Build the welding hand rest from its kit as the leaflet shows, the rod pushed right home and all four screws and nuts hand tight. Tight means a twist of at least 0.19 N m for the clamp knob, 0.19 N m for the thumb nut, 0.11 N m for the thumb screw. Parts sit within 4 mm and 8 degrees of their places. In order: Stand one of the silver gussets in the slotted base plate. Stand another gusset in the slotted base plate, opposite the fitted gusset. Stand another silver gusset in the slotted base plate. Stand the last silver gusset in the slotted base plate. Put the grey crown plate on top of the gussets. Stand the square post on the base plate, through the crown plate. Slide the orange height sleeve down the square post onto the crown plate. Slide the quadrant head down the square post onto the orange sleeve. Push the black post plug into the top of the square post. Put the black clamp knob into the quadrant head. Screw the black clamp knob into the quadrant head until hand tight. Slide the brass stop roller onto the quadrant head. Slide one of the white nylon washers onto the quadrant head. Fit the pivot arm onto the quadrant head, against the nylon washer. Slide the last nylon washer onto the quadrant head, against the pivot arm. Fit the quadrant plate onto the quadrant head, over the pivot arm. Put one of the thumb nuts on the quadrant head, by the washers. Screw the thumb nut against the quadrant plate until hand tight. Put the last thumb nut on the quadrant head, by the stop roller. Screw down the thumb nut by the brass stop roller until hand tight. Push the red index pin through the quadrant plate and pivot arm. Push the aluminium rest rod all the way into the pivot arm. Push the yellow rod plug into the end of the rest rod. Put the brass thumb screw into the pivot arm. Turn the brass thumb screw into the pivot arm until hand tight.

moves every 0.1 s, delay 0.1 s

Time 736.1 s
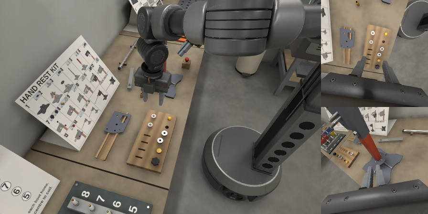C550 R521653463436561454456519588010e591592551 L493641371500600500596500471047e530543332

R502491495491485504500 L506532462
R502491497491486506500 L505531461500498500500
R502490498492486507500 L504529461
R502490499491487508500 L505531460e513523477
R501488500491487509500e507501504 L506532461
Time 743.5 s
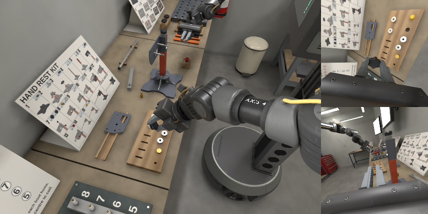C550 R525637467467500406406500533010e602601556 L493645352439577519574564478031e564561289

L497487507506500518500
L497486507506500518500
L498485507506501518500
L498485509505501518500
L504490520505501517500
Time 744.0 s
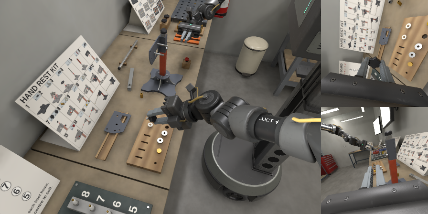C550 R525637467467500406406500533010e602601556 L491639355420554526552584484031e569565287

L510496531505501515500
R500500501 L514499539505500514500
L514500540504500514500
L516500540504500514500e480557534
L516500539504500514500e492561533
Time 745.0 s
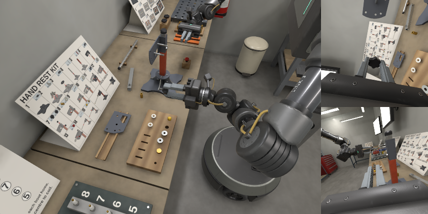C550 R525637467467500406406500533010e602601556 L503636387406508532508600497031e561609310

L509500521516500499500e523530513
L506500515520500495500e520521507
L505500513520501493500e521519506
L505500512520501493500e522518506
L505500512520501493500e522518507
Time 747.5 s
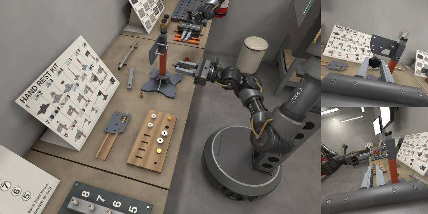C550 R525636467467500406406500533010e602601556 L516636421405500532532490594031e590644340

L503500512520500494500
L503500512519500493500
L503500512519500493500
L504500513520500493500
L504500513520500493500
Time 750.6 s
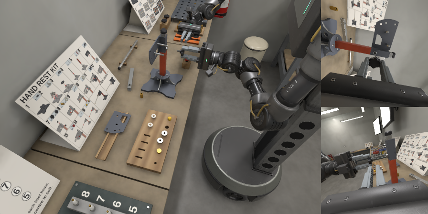C550 R525636467467500406406500533010e602601556 L522636446405500532500400501031e600651367

L495500501518500494500
L495500502518501494500
L495500502518501494500
L495499501517500494500e497499502
L495499502517500494500
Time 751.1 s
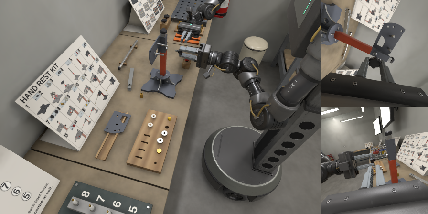C550 R525637467467500406406500533010e602601556 L520637447405500533491404474031e600651367

L495500502517500494500
L495500502518500494500
L495500501518500494500
L495500502518500494500
L495500501517500494500
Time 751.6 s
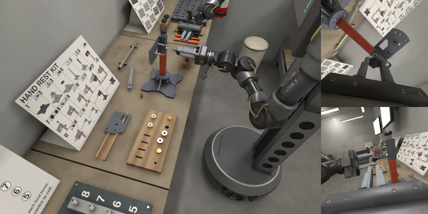C550 R525637467467500406406500533010e602601556 L517636448405500532482417447031e600651368

L494500501517500494500e498500502
L494500502517500494500
L494500502517500494500
L495500502517500494500
L495499501518500494500
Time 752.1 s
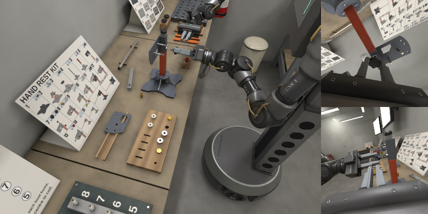C550 R525637467467500406406500533010e602601556 L514637449405500532475438426031e600651370

L496499501517500494500e499499501
L497499501511500496500
hold
L500500500
hold
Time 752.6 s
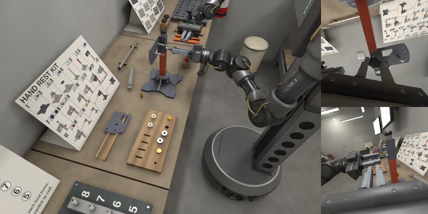C550 R525637467467500406406500533010e602601556 L512636449405500532471458414031e599651371

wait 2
L499500500
hold
L498500501
L498500501
L497500501
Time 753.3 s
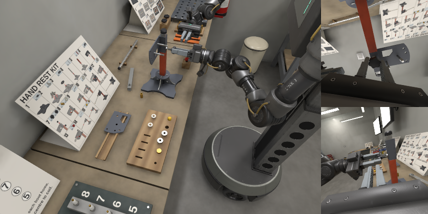C550 R525637467467500406406500533010e602601556 L512637449405500532471457414031e599651371

L497500501
L498500501
L498500501
hold
hold
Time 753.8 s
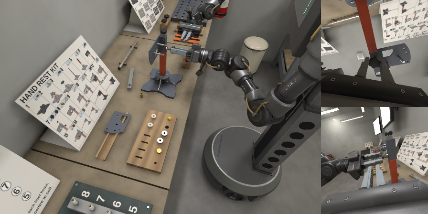C550 R526636467467500406406500533010e602601556 L511636450405500532471457414031e598651372

hold
L500500500481500506500
L500500500461500513500e488498496
L499500500449500518500
L499500499448500518500
L499500499448500518500e485497495
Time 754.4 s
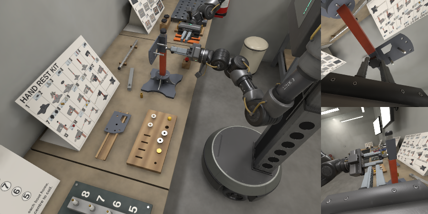C550 R525637467467500406406500533010e602601556 L511636450405500532479423439031e595650371

L500500499447500518500
L499500500447500518500
L500500500447500518500e486496498
L500499500448500518500
L500500500447500518500
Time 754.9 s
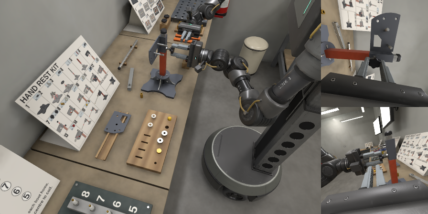C550 R525636467467500406406500533010e602601556 L511636450405500532508403522031e588649369

L499499500448500518500e487495499
L500499500447500518500
L499499500448500518500e496498500
L500500500448500518500
L500499500448500518500
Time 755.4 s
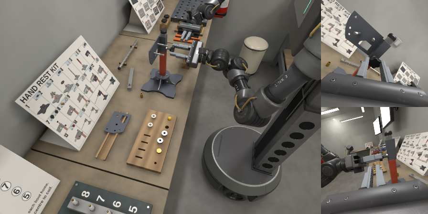C550 R525637467467500406406500533010e602601556 L511636450405500533530461587031e583647368

L501499500448500519500e501501502
L500499500448500519500
L501499500448500519500
L501499500448500518500e502500501
L500500501448500519500
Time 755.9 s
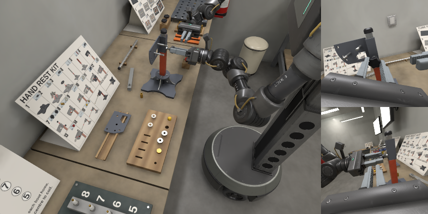C550 R525637467467500406406500533010e602601556 L510636450405500533528551581031e583647368

L501500501448500519500
L501500500447500519500e503501501
L500500500447500518500
L501500500447500518500
L501500500448500518500e501500500
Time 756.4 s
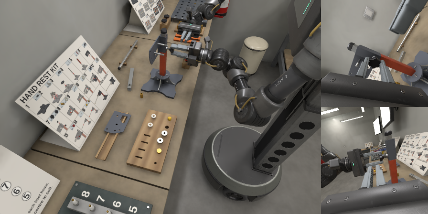C550 R525637467467500406406500533010e602601556 L510636450405500532503599509031e584647369

L500501500448500518500
L501501500448500518500
L501501500450500517500
L500501500467500511500e499500499
L500501500485500505500
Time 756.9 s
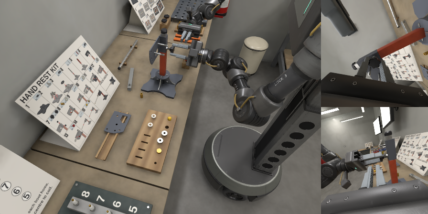C550 R525636467467500406406500533010e602601556 L511636450405500532476568431031e582646369

hold
hold
hold
L500501500500500499515
L500501500500500499513
hold
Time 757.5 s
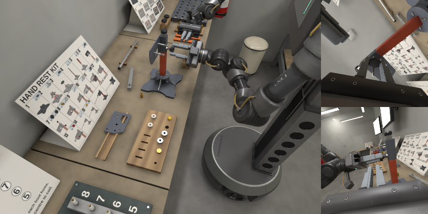C550 R525636467467500406406500533010e602601556 L510636450405500532473557422031e582646369

hold
hold
hold
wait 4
L500499500520500493500
L500499500539500487500
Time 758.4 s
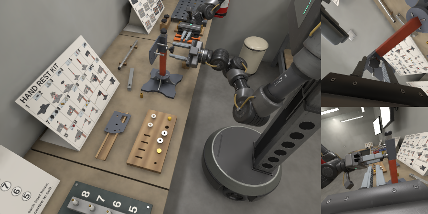C550 R525637467467500406406500533010e602601556 L510637450405500532474559423044e582647369

L501500500551500483500
L501500499552500482500
L501499499553500482500e511504500
L500499500553501482500
L500499500553501482500
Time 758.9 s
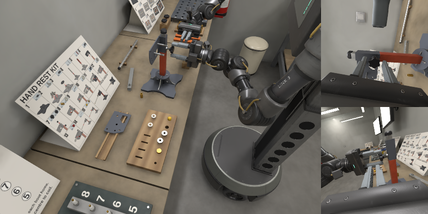C550 R525637467467500406406500533010e602601556 L511636450405500532498600495044e588649370

L500500499553500481500
L501500499553500481500e513503503
L501500500552500482500
L500500500552500482500
L500500500552500482500
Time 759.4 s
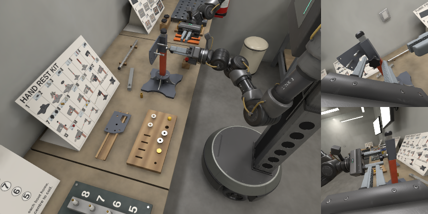C550 R525636467467500406406500533010e602601556 L511636450405500532525564573044e594650371

L500499500553500482500e513503504
L500499500553500482500
L500500499552500482500
L500501499552500482500
L500500500552500482500e513501505
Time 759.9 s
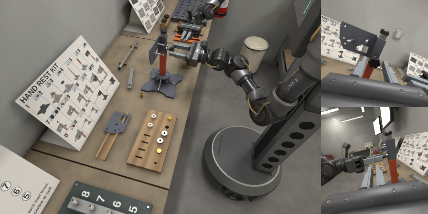C550 R525637467467500406406500533010e602601556 L510636450405500532531476592044e601652374

L500500500553501482500
L500500500552501482500
L500501499552500482500
L500500499552500482500
L500500500553500482500e514500508
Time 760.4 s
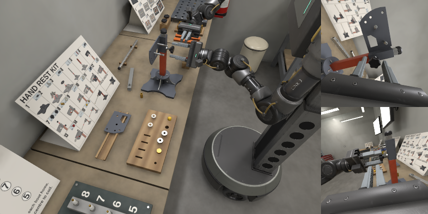C550 R525637467467500406406500533010e602601556 L510636450405500532512408536044e608652377

L500500500553500482500
L500500500553500482500
L501500500552500482500e514499510
L501500500552500482500
L500501499552500482500
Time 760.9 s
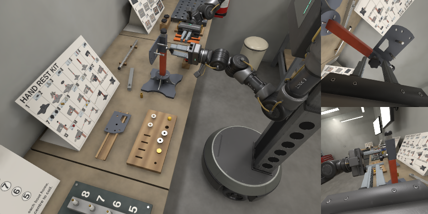C550 R525637467467500406406500533010e602601556 L510636450405500532483414451044e616652382

L500501500549500483500
L500500500534500488500
hold
hold
hold
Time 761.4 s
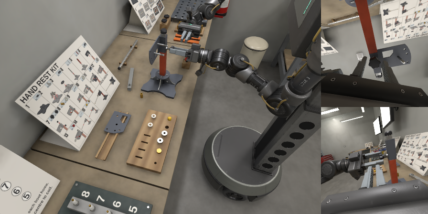C550 R525636467467500406406500533010e602601556 L510637450405500532471458414044e621651386

L499500500500500500497
L498500501
L499500501500500500497
L500499500500500500497
L500499500500500500497
L500500500500500500497
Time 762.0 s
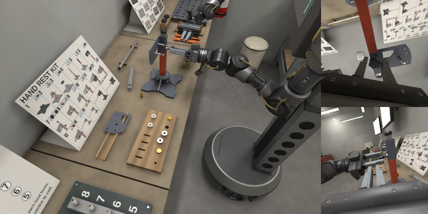C550 R525637467467500406406500533010e602601556 L510636450405500532471458414037e621651386

L500500500500500500497
L500500500500500500497
L500500500500500500497
L500500500500500500497
hold
L500500500500500500497
L500500500500500500497
L500500500500500500497
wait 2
L500500500480500507500e492502492
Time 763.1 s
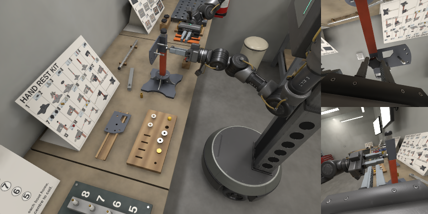C550 R525636467467500406406500533010e602601556 L510636450405500532471458414031e621651386

L500500499460500514500
L500500499449500518500
L500500499448500518500
L500500500448500518500e483502487
L499500500448500518500
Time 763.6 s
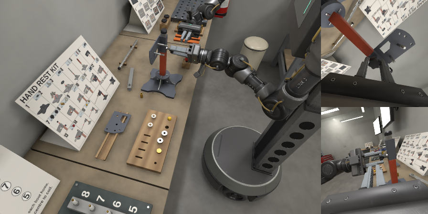C550 R525636467467500406406500533010e602601556 L510636450405500532485413454031e616652382

L499500500447500518500
L499500500447500518500
L500500500448500518500
L499500501447500518500e483499490
L499500501447500518500
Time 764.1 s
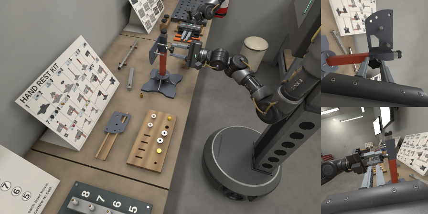C550 R526636467467500406406500533010e602601556 L510636450405500532513409538031e608652377

L499500500447500518500
L500500500448500518500
L500500500450500517500
L500500500467500511500e488499495
hold
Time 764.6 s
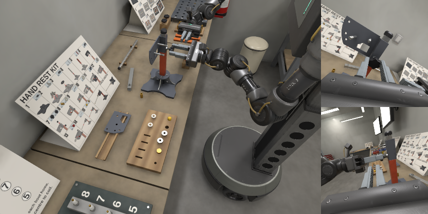C550 R525636467467500406406500533010e602601556 L510636450405500532531478592031e601651374

hold
L500500500500500500500
hold
L500500500495500502500
L500500500486500505500
L500500500479500507500
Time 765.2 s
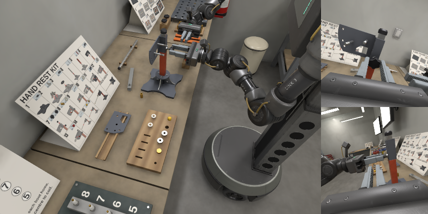C550 R525636467467500406406500533010e602601556 L510636450405500532532493595031e599651373

L499500500476500508500
L499500500476500508500
L500500500476500508500
L500500500481500507500
L500500500489500504500
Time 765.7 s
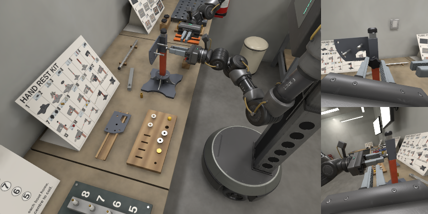C550 R526636467467500406406500533010e602601556 L510636450405500532530533589031e597651372

hold
hold
hold
L500500500491500503500
L500500500482500506500
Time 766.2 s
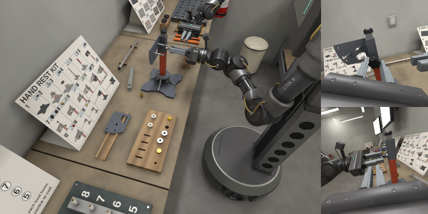C550 R525636467467500406406500533010e602601556 L510636450405500532529543586031e596651372

L499500501477500508500e490498497
L499500501476500508500
L499500500475500509500
L500500500477500508500
L500500500485500505500
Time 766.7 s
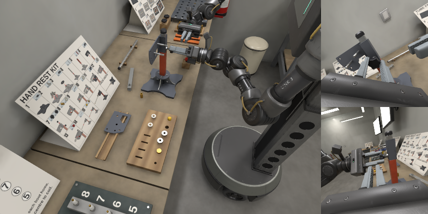C550 R525636467467500406406500533010e602601556 L510636451405500532522573565031e593650371

L500500500494500502500
hold
hold
L500500500491500503500
L500500501482500506500
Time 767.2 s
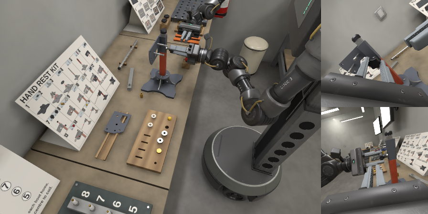C550 R525636467467500406406500533010e602601556 L510636451405500532518582554031e592650371

L500501500476500508500
L499501500475500509500
L499500500475500509500
L499500500477500508500e491497498
L499500500485500505500
